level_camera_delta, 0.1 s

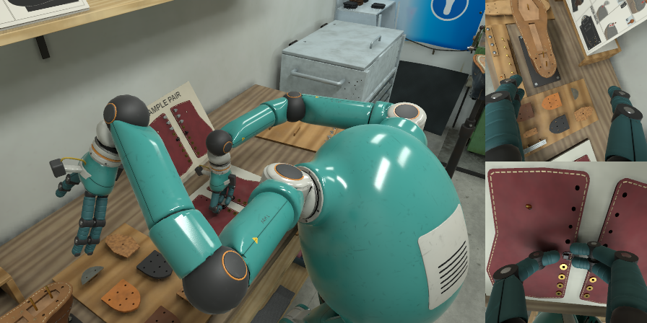R -63 764 824, 0 100 0, 38 0 92, 14, tips 0 -17 130, 12 13 130, -12 15 131. L -319 482 489, -54 82 -18, -55 -19 81, 126, tips 0 75 145, 12 -74 147, -12 -74 147. Base. Camera 1611, 0 58 81, 100 0 0

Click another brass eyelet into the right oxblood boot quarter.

R500500500500500500504t500498500i500503501m500502500 B500500500
